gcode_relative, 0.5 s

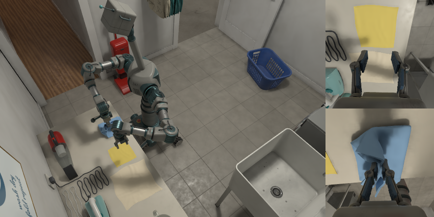R 426 122 825, -1 0 -100, -6 -100 0, 8. L 426 386 925, 1 0 -100, -100 5 -1, 55. Base. Camera 595 1156 2310, -32 -51 -80, -85 53 0

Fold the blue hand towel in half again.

T1 G91 G1 X-1.5 Y-26.4 Z-17.1 A0.0 B0.0 C0.0 S4.5
